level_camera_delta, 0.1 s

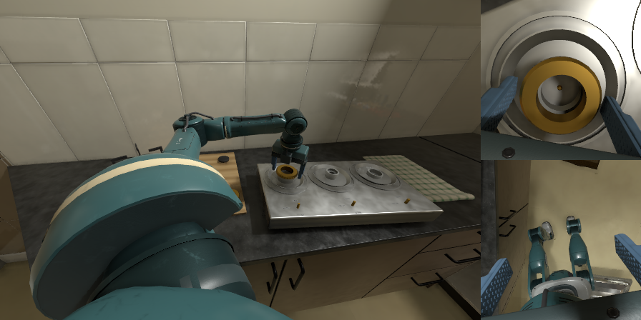R 377 14 4, 0 100 0, 50 0 -87, 110. L 177 378 481, 10 98 15, 85 0 -52, 90. Base. Head 60 34. Camera 494, 0 56 83, 100 0 0

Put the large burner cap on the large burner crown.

R500500500 L498483501500500500500 B500500500
